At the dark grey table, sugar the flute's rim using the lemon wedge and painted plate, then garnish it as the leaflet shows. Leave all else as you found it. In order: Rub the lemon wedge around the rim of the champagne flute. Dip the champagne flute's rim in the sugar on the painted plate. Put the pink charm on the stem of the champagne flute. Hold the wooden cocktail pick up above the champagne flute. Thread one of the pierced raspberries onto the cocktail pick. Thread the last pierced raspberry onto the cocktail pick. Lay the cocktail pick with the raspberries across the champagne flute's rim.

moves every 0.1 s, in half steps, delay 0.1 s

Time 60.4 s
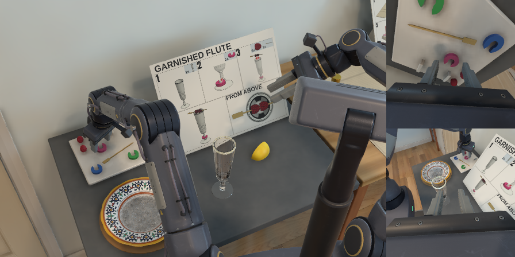C546 R541705478418557493492500600031e622661411 L418777501477596519441502419048e473686434

L502466501525540517500
L500468500527542522500
L502472501526542524500
L502476501524538523500
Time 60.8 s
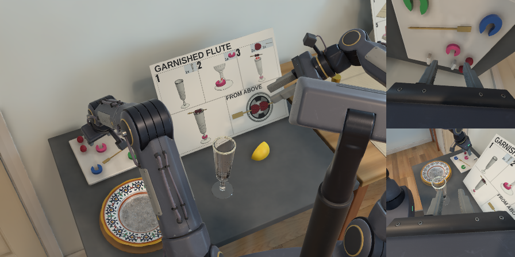C546 R541705478418557493492500600031e622661411 L418770502474587542420505441052e470676424

L500480500520528519500
L500484500514520513500
L500490500507512508500
hold
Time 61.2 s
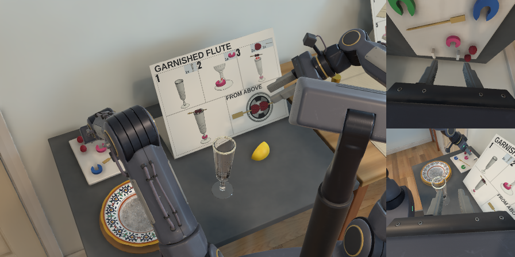C546 R541705478418557493492500600031e622661411 L418767502473577558409500458052e463673414

hold
L501506498
L502516496
L502530496
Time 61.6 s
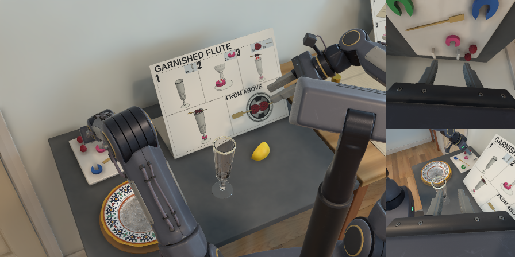C546 R541705478418557493492500600031e622661411 L418768502473577558409500458052e462673414

L499540497
L498542499
L501540498
L500528496
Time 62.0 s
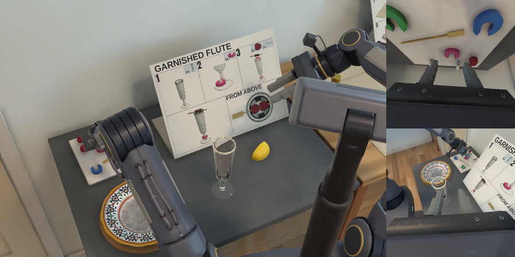C546 R541705478418557493492500600031e622661411 L418776502473577558409500458052e460676417

L500518496
L499510497
L498506499
L500502500
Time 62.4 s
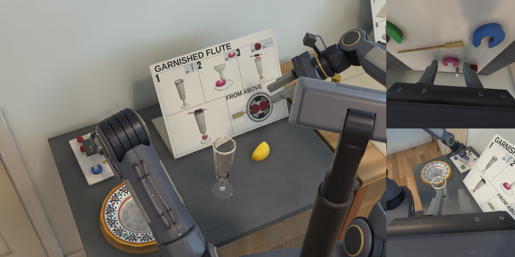C546 R541705478418557493492500600031e622661411 L418780502473577558409500458052e458678419

hold
L503498499500500500495
hold
L501498498
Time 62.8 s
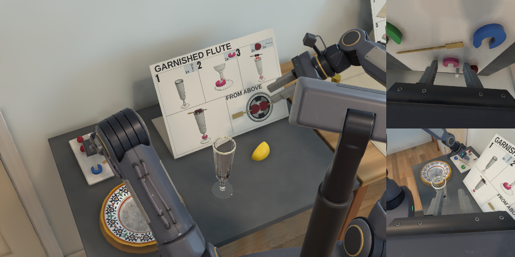C546 R541705478418557493492500600031e622661411 L418781502473577558409500458052e458679419

hold
hold
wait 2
L501498498502500501495
hold
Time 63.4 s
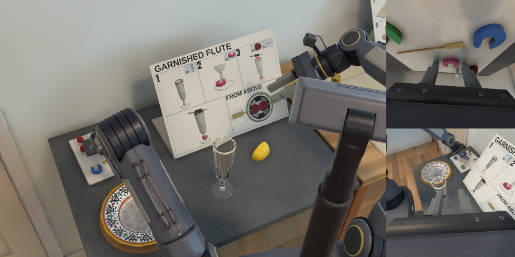C546 R541705478418557493492500600031e622661411 L418781502473577558409500458047e458679419

L501498498500500500495
L501498498
L501498498500500500495
hold
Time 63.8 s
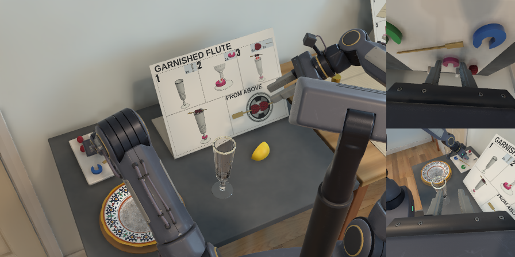C546 R541705478418557493492500600031e622661411 L418780502473577558409500458037e458679419

L501498498500500500495
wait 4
L501492498
L502482496
L508470493498504499500
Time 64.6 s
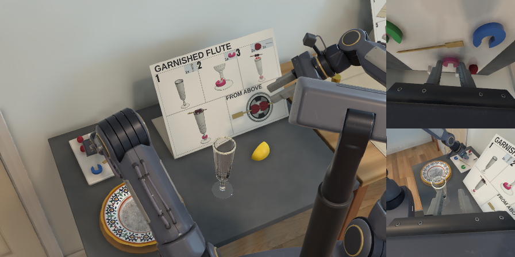C546 R541705478418557493492500600031e622661411 L418780502473577558409500458033e458679419

L517460488496510498500
L538456476493520496500
L560458465490532497500
L580468450487546496500
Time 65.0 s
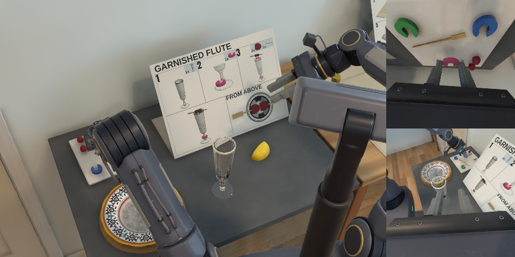C546 R541705478418557493492500600031e622661411 L424772498480579558405500468033e458674412

L599476439486558493500
L606482434491564491500
L608488435494566490500
L606496434499566488500
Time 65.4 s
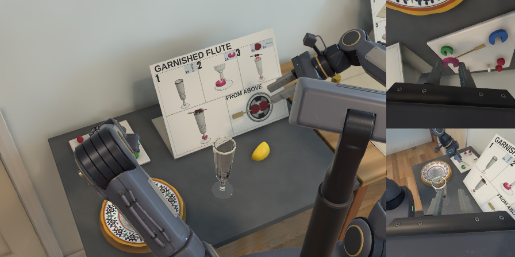C546 R541705478418557493492500600031e622661411 L444767486507584554400503509033e453669396

L609500433504566487500e480502459
L608504430511564487500
L607506432513564486500
L609512431520562483500
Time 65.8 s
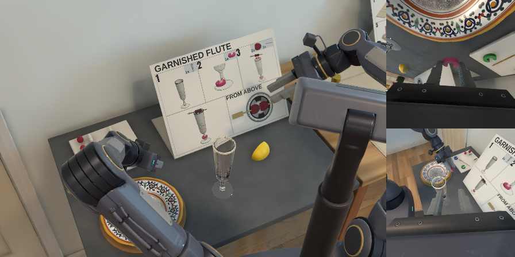C546 R541705478418557493492500600031e622661411 L466768472538580546416509554033e449669386

L605516436524558483500
L601520440526552484500
L593522447524546483500
L577522460520534487500
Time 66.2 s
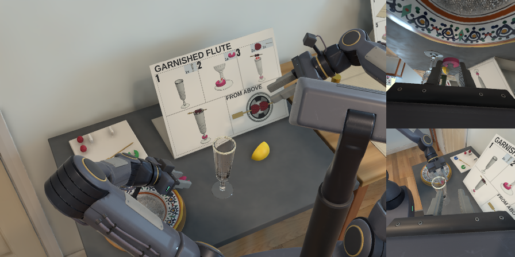C546 R541705478418557493492500600031e622661411 L488771459564567538446505584033e441674383

L558518477513522491500
L535512493506510496500
L520510501503504499500
hold
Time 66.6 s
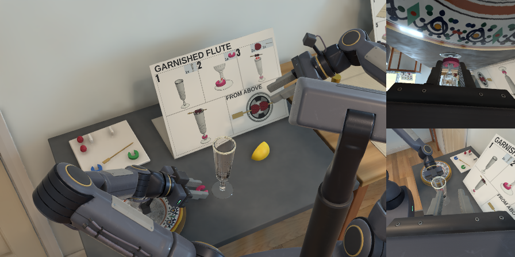C546 R541705478418557493492500600031e622661411 L499775455572560534458500591033e433683386

L503500499
hold
hold
L506498501
